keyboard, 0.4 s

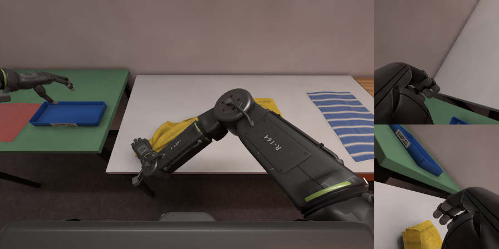R -201 580 268, -24 92 30, -58 -39 71, 53, tips 13 7 104, 18 72 105, 4 71 105, -11 70 102, -24 72 92. L -453 372 397, 12 98 16, -57 20 -80, 59, tips 13 -4 105, 18 -75 106, 3 -76 105, -10 -76 102, -24 -78 90. Base. Head 0 54. Camera 1452, 0 81 58, 100 0 0

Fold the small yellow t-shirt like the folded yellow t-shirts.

R> d1 r17 w1 k1 q1 l1 x2 thumb 0 1 0 index 0 -1 -1
